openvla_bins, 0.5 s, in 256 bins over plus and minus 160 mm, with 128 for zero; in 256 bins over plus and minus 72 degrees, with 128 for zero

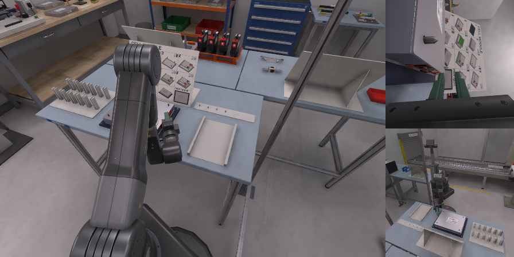R -125 -57 865, -20 -70 69, -6 -69 -72, 20. Base. Head -50 48. Camera 667, 0 -67 -74

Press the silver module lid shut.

135 130 126 128 128 128 70 128 128 128 128 128
